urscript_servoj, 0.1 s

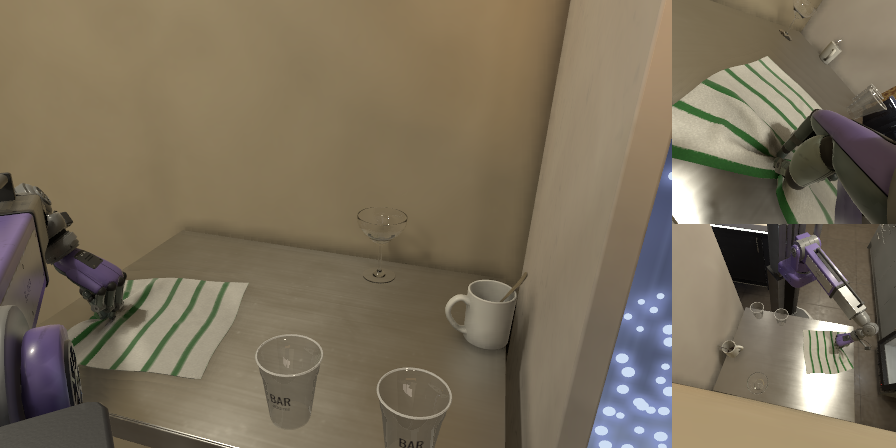R joints 3 82 149 -30 -97 117, 636 -124 14, 2 5 -100, -49 -87 -5, 0, tips 15 42 121, 17 54 120, 7 33 73, -8 29 66, -17 31 57. Torso joints 709. Camera -254 -112 526, 81 -44 -38, -47 -88 2
servoj([0.0479, 1.4290, 0.149, -0.5285, -1.7003, 2.0342])
rq_move(255)
set_thumb([0.015, 0.042, 0.121])
set_index([0.017, 0.054, 0.120])
set_middle([0.007, 0.033, 0.073])
set_ring([-0.008, 0.029, 0.066])
set_little([-0.017, 0.031, 0.057])
set_torso([0.709])

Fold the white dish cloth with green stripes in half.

servoj([0.0496, 1.4405, 0.147, -0.5308, -1.7102, 2.0264])
set_thumb([0.020, 0.073, 0.102])
set_index([0.024, 0.022, 0.101])
set_middle([0.007, 0.032, 0.070])
set_ring([-0.008, 0.029, 0.064])
set_little([-0.017, 0.031, 0.058])
